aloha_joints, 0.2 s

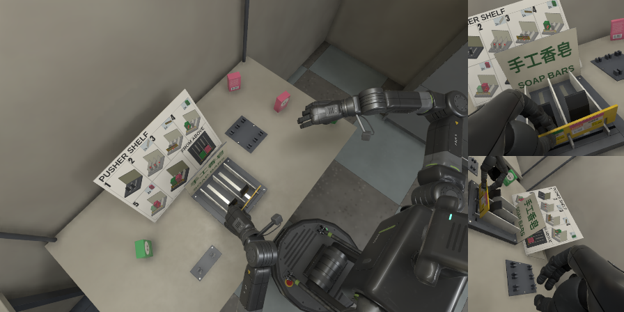R joints 100 74 -76 121 87 -47 -7, 496 -223 192, 43 5 -90, 54 79 30, 13, tips 15 33 124, 24 61 125, 6 61 125, -10 41 66, -22 39 59. L joints 45 46 -33 130 39 -80 66, 484 151 74, 16 -37 -91, -99 -8 -14, 0, tips 15 -40 124, 23 -53 126, 7 -54 125, -10 -43 56, -22 -42 51. Torso joints 205. Base. Camera 405 287 995, 24 -28 -93, -76 -65 0
[0.792, 0.811, -0.578, 2.276, 0.687, -1.402, 1.149, 0.00, 0.015, -0.040, 0.124, 0.023, -0.053, 0.126, 0.007, -0.054, 0.125, -0.010, -0.043, 0.056, -0.022, -0.042, 0.051, 1.748, 1.284, -1.332, 2.112, 1.515, -0.826, -0.125, 0.13, 0.015, 0.033, 0.124, 0.024, 0.061, 0.125, 0.006, 0.061, 0.125, -0.010, 0.041, 0.066, -0.022, 0.039, 0.059, 0.205, 0.000, 0.000, 0.000]

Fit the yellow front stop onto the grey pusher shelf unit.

[0.774, 0.812, -0.583, 2.271, 0.672, -1.385, 1.146, 0.00, 0.018, -0.062, 0.114, 0.020, -0.039, 0.119, 0.005, -0.043, 0.119, -0.010, -0.043, 0.056, -0.021, -0.041, 0.052, 1.748, 1.284, -1.332, 2.112, 1.515, -0.826, -0.124, 0.13, 0.015, 0.033, 0.124, 0.024, 0.061, 0.125, 0.006, 0.061, 0.125, -0.010, 0.041, 0.065, -0.021, 0.039, 0.060, 0.205, 0.000, 0.000, 0.000]
